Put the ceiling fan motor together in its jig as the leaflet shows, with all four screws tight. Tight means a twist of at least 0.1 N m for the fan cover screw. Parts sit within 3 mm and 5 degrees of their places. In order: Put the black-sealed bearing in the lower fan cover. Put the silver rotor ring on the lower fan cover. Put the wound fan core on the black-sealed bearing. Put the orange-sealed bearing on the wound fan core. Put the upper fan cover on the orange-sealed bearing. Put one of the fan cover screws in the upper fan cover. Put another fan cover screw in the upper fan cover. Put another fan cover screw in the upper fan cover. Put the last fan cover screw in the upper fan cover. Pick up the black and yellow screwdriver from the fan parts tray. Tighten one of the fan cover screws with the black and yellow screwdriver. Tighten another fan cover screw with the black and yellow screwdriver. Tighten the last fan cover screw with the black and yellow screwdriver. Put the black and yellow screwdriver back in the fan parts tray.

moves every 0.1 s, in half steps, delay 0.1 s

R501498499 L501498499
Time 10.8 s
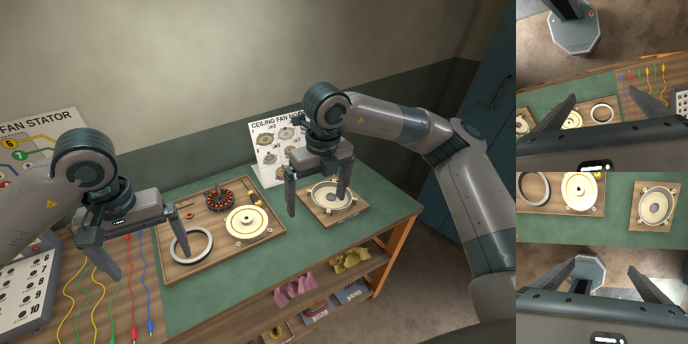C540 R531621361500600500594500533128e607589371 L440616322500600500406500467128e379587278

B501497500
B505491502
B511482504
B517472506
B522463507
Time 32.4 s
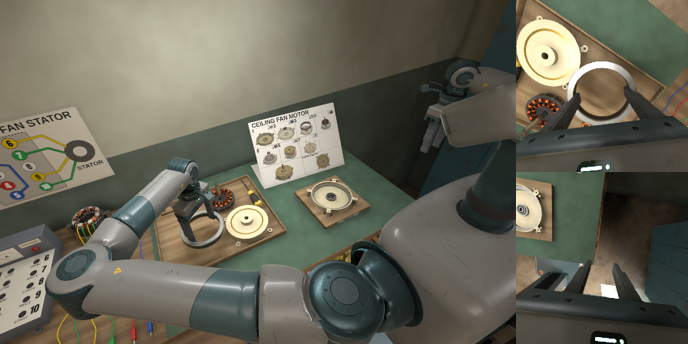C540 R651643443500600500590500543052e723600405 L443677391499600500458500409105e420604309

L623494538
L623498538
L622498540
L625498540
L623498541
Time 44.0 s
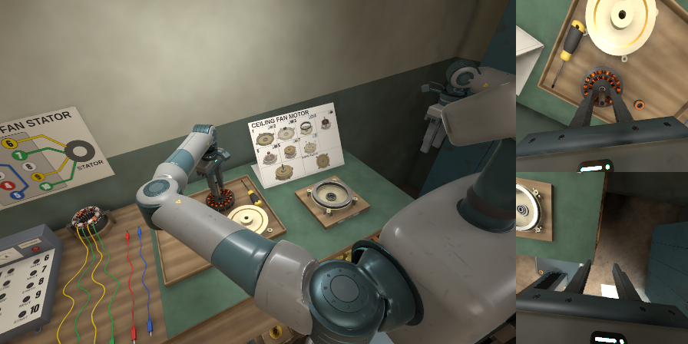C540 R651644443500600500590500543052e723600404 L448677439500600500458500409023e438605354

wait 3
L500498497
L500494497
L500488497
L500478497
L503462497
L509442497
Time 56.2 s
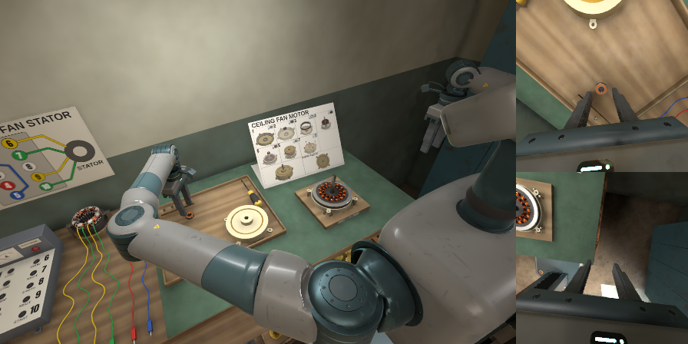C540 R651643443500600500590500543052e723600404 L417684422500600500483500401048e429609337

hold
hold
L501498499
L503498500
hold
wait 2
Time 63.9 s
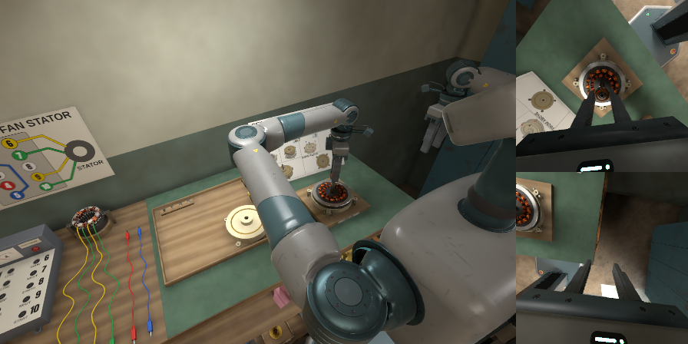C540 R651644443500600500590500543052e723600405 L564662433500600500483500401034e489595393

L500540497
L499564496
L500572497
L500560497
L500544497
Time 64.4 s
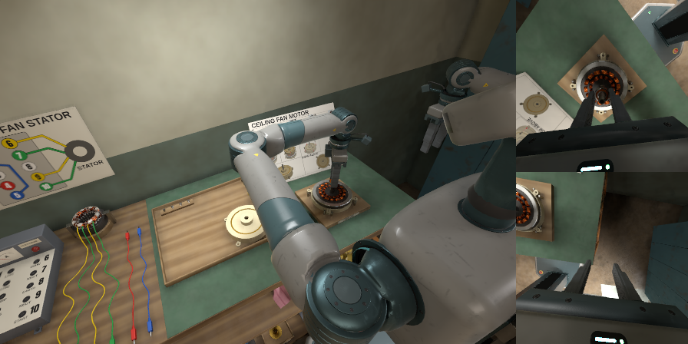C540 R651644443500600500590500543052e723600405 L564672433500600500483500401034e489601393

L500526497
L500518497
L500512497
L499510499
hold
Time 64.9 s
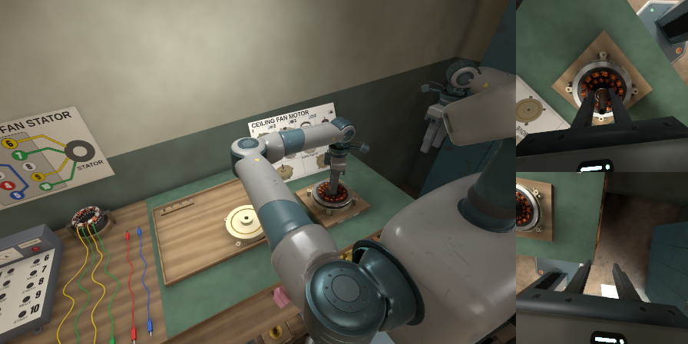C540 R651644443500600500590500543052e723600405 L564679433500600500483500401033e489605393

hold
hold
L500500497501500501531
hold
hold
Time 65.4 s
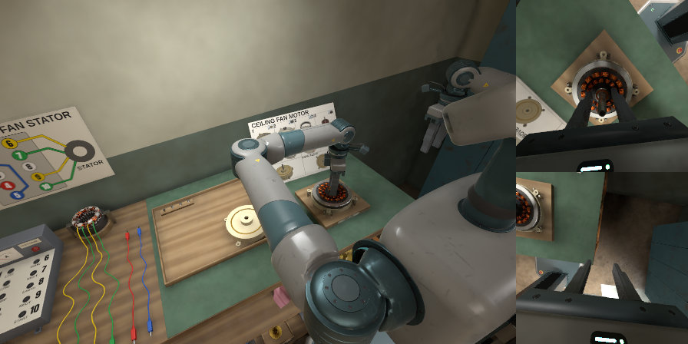C540 R651644443500600500590500543052e723600405 L564680433500600500483500401060e489606393

hold
L497494497
L497476497
L499452499
L500420497
L499398496
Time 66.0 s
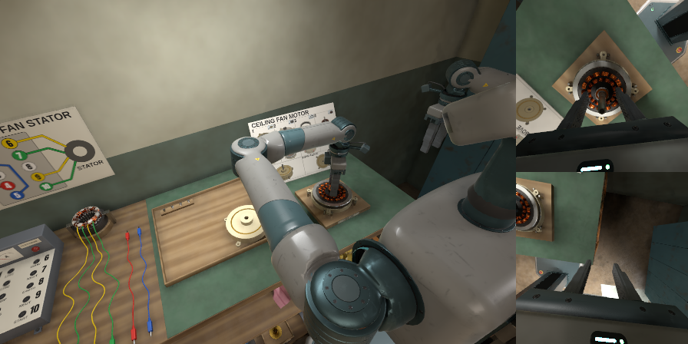C540 R651644443500600500590500543052e723600405 L564677433500600501483501401064e489604393

L493382496
L479384492
L447414481
L413454471
L387496463
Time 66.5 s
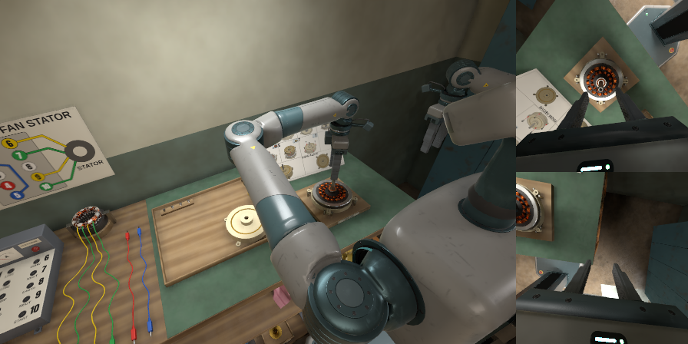C540 R651644443500600500590500543052e723600405 L561654432500600501483501401064e486590391

L380520462499500499500
L380532462
L382536462e405520439
L381536460e409520434
L381536460
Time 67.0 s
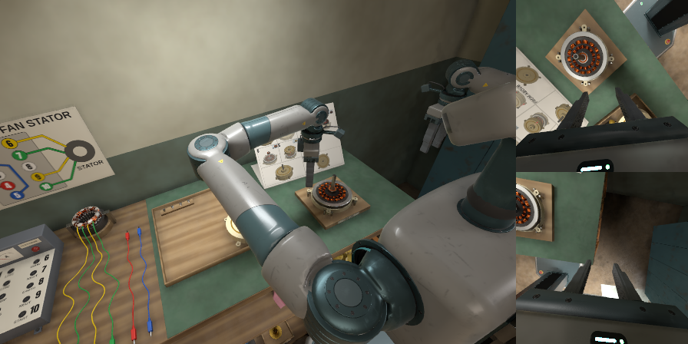C540 R651644443500600500590500543052e723600405 L536657425501600501483501401064e464593379

L380536462
L380536462
L380536462
L381538460
L381536463
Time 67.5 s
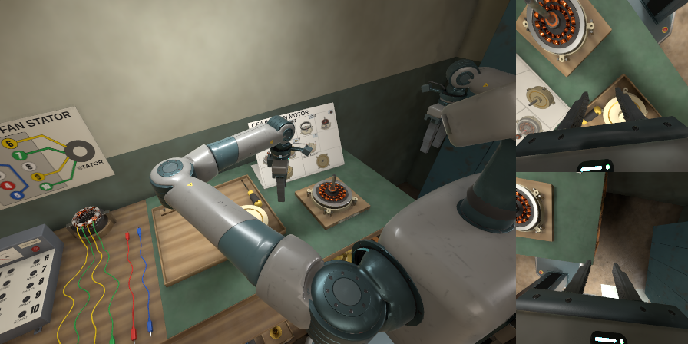C540 R651643443500600500590500543052e723600405 L510666417501600501483501401064e444599362

L382536462
L388534465e448514417
L399530468e457512428
L419524474
L439518478
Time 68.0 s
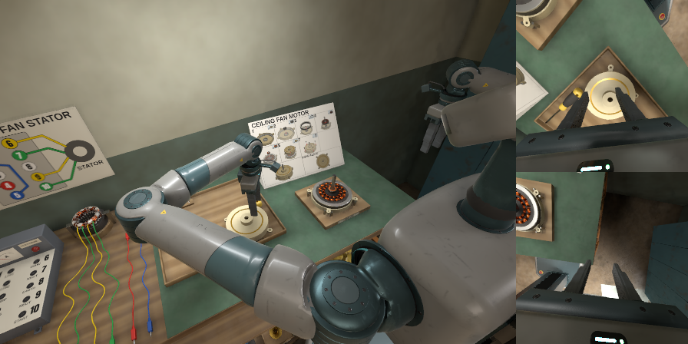C540 R651643443500600500590500543052e723600405 L486674409501600501483501401064e432603343

L464512487
L483504494
hold
hold
L500512497
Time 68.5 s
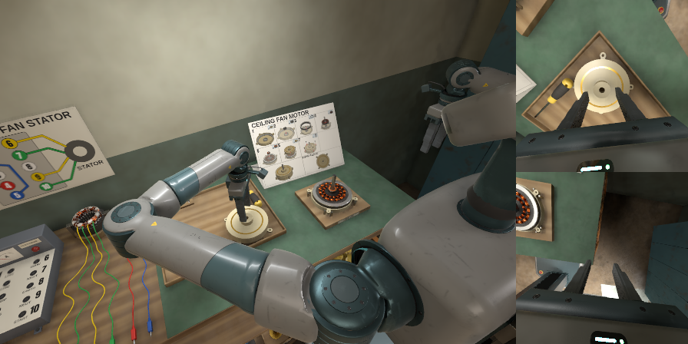C540 R651644443500600500590500543052e723600404 L478676407500600500483500401064e429605337

L500528497
L500546497499500501500
L499550499
L499544499
L500528497
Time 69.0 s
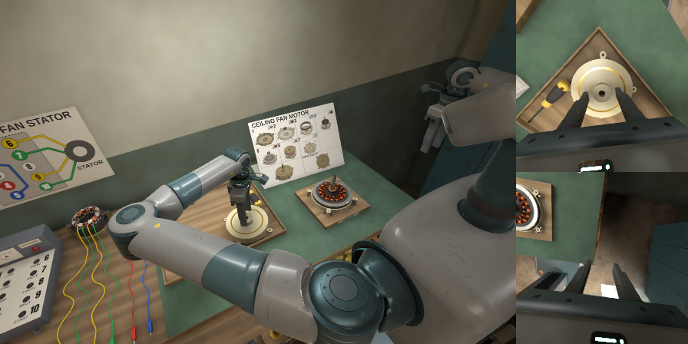C540 R651644443500600500590500543052e723600405 L478684407500600499483499401064e429608338

L500514497
hold
hold
hold
L500498497500500500460
L500498497500500500460
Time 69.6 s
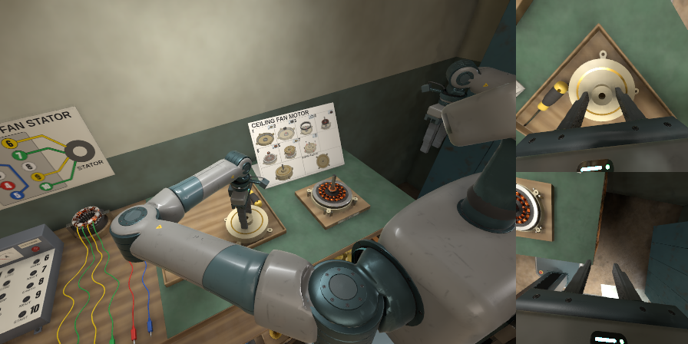C540 R651644443500600500590500543052e723600405 L478687407500600500483500401064e429610338

L500498497500500500460
L500498497500500500490
L499498499500500500490
L495498494500500500490
L490496490
L485496484
L484492482
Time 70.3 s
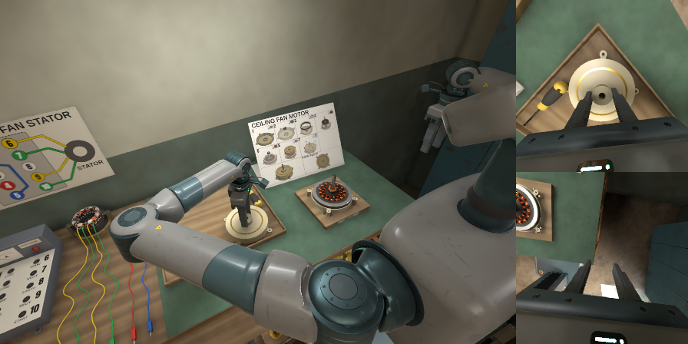C540 R651644443500600500590500543052e723600404 L477687406500600500483500401047e429610337

L488482487
L493464493
L499438499
L506414500
L521394505e507444516
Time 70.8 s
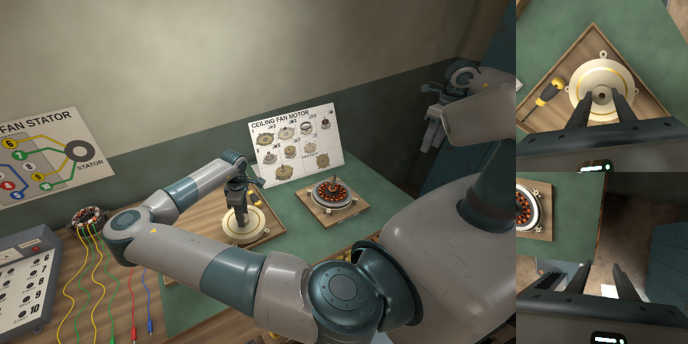C540 R651643443500600500590500543052e723600404 L475682404500600499483499401047e428608334

L543386511e517438536
L570394519e528438553
L591408527
L606426532
L615436535
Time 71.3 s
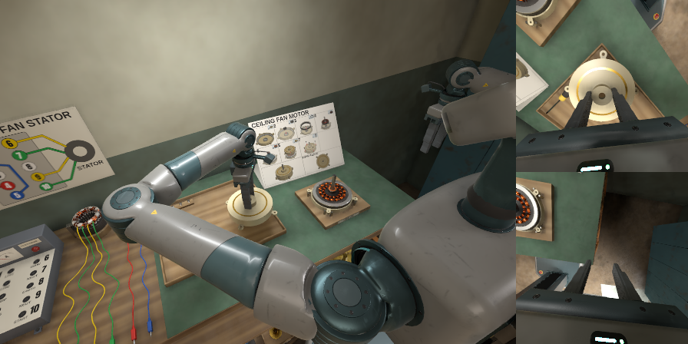C540 R651644442500600500590500543052e723600404 L485661407500600499483499401047e431596342

L620448535
L623454536
L623458536
L625458537e585466585
L622456537e592462581
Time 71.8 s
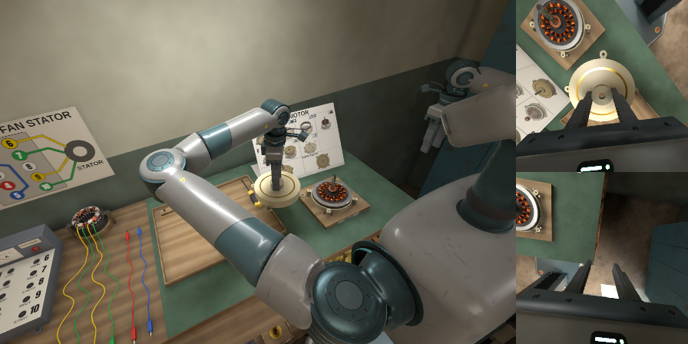C540 R651644443500600500590500543052e723600405 L511650416499600499483499401047e446589362

L622458537
L623458536
L623460536
L625464537
L623476536
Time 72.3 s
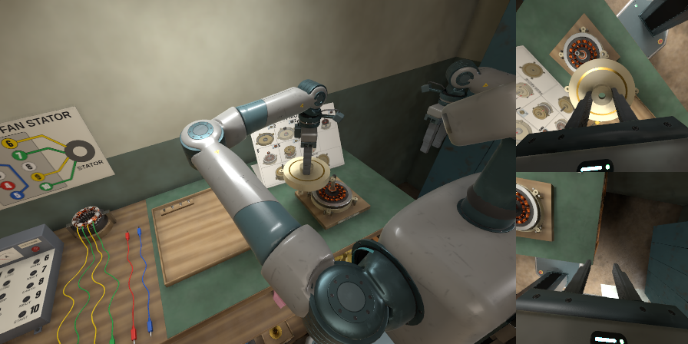C540 R651644443500600500590500543052e723600405 L538642425499600499483499401047e467581379

L619504534
L605536531
L574566521
L539582510
L513576502
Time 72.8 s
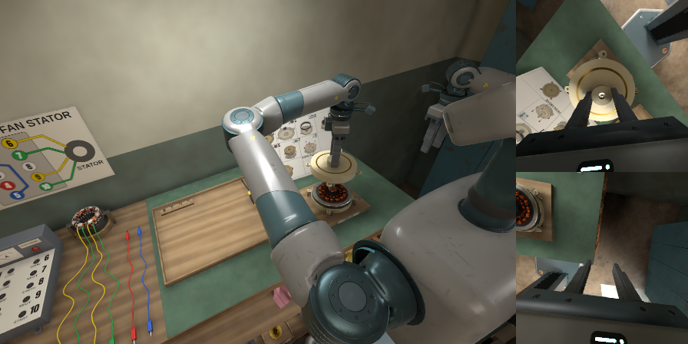C540 R651644443500600500590500543052e723600405 L563645433499600499483499401047e489582391

L500560497
L496532496501500499500
L497512497
hold
hold
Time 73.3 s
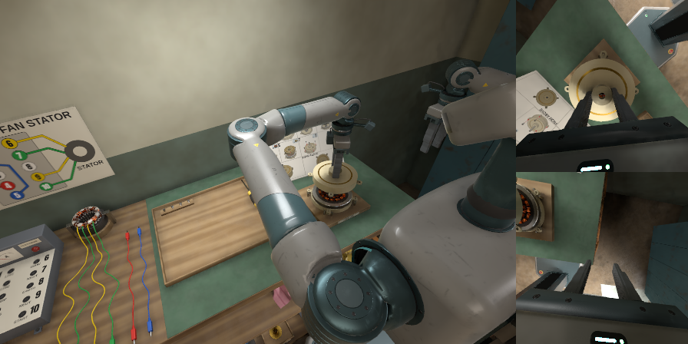C540 R651644443500600500590500543052e723600405 L564657433500600500483500401047e489590392

hold
hold
hold
L497494494
hold
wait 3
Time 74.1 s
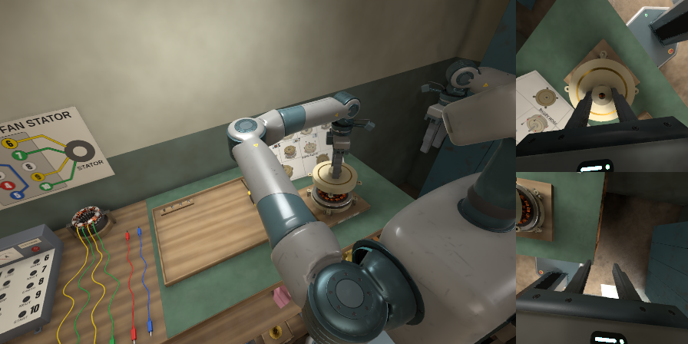C540 R651644443500600500590500543052e723600405 L564657433500600500483500401047e489590392

L500498497
L500504497
L501508499
L499510499
L499510499
L497510497
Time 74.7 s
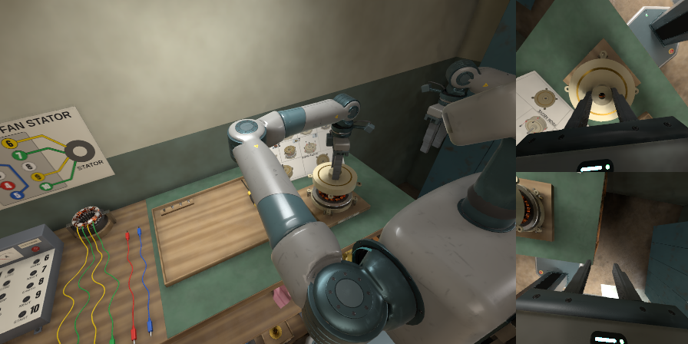C540 R651644443500600500590500543052e723600405 L564659433500600500483500401047e489591392

L500508497
L500508497
L500508497
L500510497
L499510496
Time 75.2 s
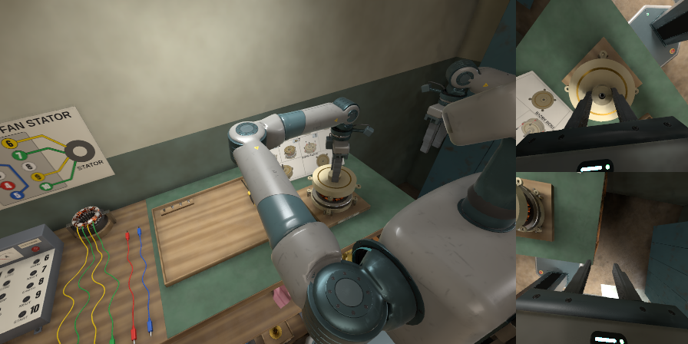C540 R651644443500600500590500543052e723600405 L564662433500600500483500401047e489593393

L499510496
L497510497
L499510499
L499510499501498501500
L500508497
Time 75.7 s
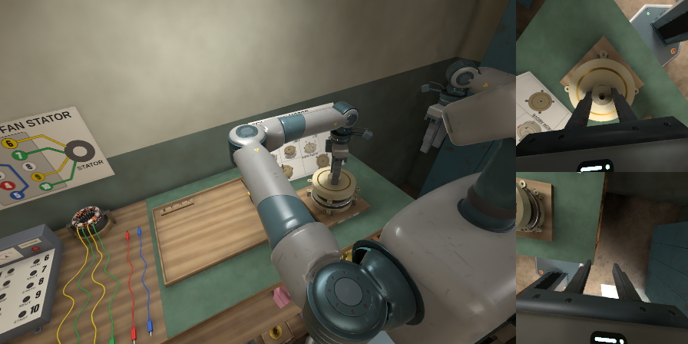C540 R651644443500600500590500543052e723600405 L564665433500600500483500401047e489595393

L500508497
L499508496
L499510496
L499510496
L500510497
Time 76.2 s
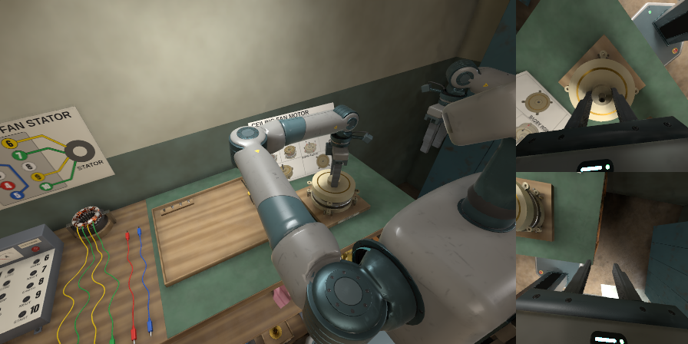C540 R651644443500600500590500543052e723600405 L564668433499600500484500401047e489596393

L499510499
L499510499
L499510499
L500508497
L500508497
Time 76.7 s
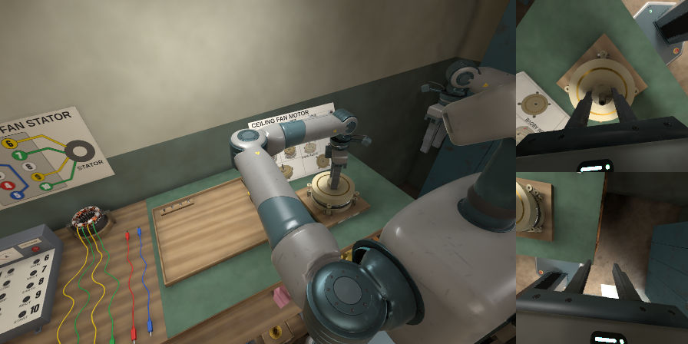C540 R651644443500600500590500543052e723600405 L564672433499600500484500401047e489598393

L499508496
L499510496
L499510496
L499510499
L499510499
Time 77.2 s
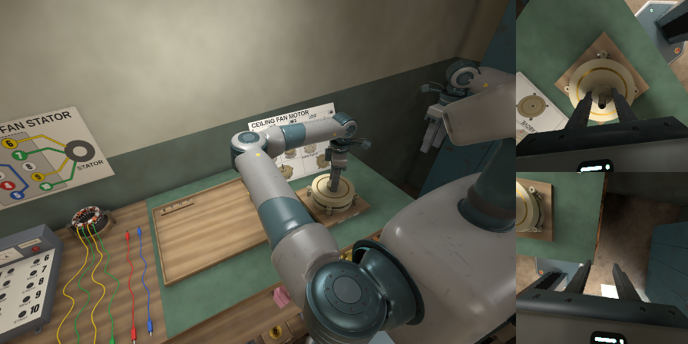C540 R651644443500600500590500543052e723600405 L564675433499600500484500401047e489600393

L500510497
L500510497
L500508497
L499506499
hold
